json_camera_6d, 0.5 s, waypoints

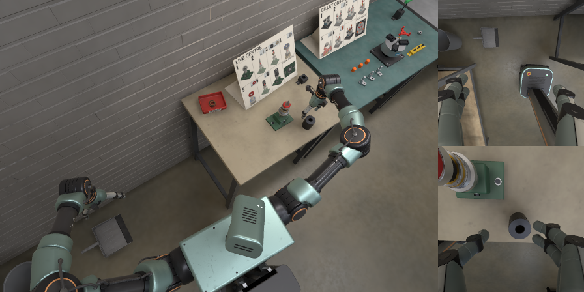R 462 -176 1324, -4 41 91, 78 -55 29, 67, tips 0 -43 145, 12 41 146, -12 41 146. L -442 228 998, -4 42 91, 88 -42 23, 126, tips 0 75 145, 12 -74 147, -12 -74 147. Base. Camera 1248, 4 -41 -91
{"right": {"position": [0.462, -0.176, 1.324], "rotation": [-0.618, -0.727, 0.298, 0.785, -0.550, 0.286], "gripper": 0.067, "thumb": [0.000, -0.043, 0.145], "index": [0.012, 0.041, 0.146], "middle": [-0.012, 0.041, 0.146]}, "left": {"position": [-0.442, 0.228, 0.998], "rotation": [-0.476, -0.807, 0.350, 0.879, -0.420, 0.226], "gripper": 0.126, "thumb": [0.000, 0.075, 0.145], "index": [0.012, -0.074, 0.147], "middle": [-0.012, -0.074, 0.147]}, "base": [0.000, 0.000, 0.000]}

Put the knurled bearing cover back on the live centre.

{"right": {"position": [0.491, -0.156, 1.353], "rotation": [-0.725, -0.639, 0.257, 0.688, -0.649, 0.326], "gripper": 0.067, "thumb": [0.000, -0.043, 0.145], "index": [0.012, 0.041, 0.146], "middle": [-0.012, 0.041, 0.146]}, "left": {"position": [-0.442, 0.228, 0.998], "rotation": [-0.476, -0.807, 0.351, 0.879, -0.420, 0.226], "gripper": 0.126, "thumb": [0.000, 0.075, 0.145], "index": [0.012, -0.074, 0.147], "middle": [-0.012, -0.074, 0.147]}, "base": [0.000, 0.000, -0.001]}
